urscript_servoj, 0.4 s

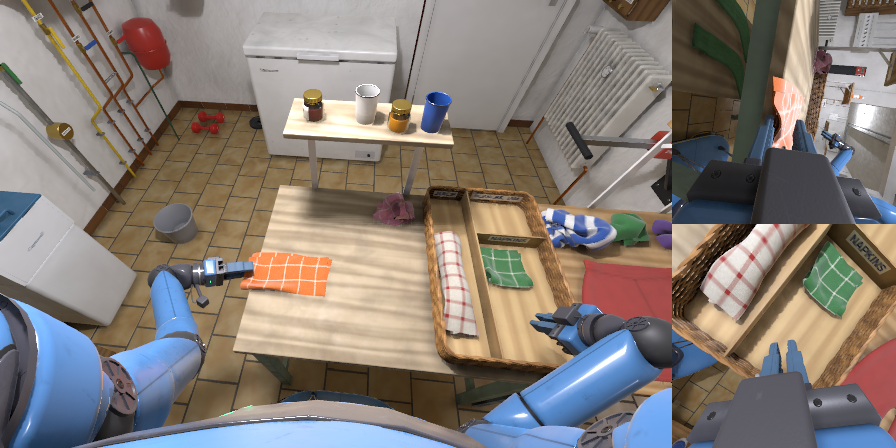R joints 54 -1 122 26 -112 -92, 360 -444 135, 40 15 -91, 73 -66 21, 12. L joints 43 18 52 66 -100 -33, 483 313 16, 38 -87 -32, 0 -34 94, 29. Torso joints 701. Base. Head 6 54. Camera 103 7 817, 58 6 -81, 10 -99 0
servoj([0.9405, -0.0091, 2.1313, 0.4555, -1.9561, -1.6092]) # right
rq_move(222) # right
servoj([0.7420, 0.3083, 0.9125, 1.1505, -1.7506, -0.5777]) # left
rq_move(176) # left
set_torso([0.701])
set_base([0.000, 0.000, 0.0000])
set_head([0.1003, 0.9459])

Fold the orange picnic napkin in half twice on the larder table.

servoj([0.9402, -0.0093, 2.1307, 0.4553, -1.9552, -1.6094]) # right
servoj([0.7439, 0.3203, 0.8898, 1.1482, -1.7482, -0.5882]) # left
rq_move(214) # left
set_base([0.000, 0.000, 0.0001])
